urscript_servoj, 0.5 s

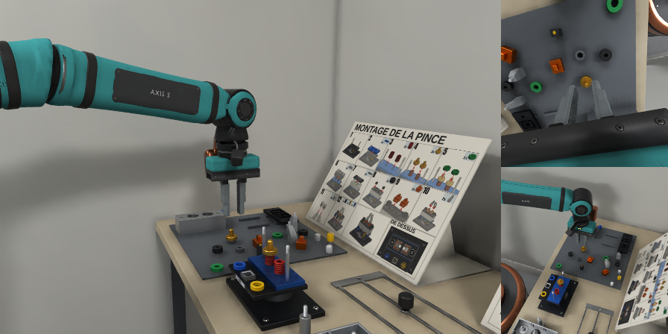R joints -11 1 100 0 79 -69, 653 114 93, 0 0 -100, -99 17 0, 23. Camera 221 -653 364, 52 83 -19, 85 -53 -1
servoj([-0.1922, 0.0135, 1.7394, -0.0044, 1.3873, -1.2069])
rq_move(203)

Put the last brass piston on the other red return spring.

servoj([-0.2153, 0.0252, 1.7542, 0.0024, 1.3571, -1.1857])
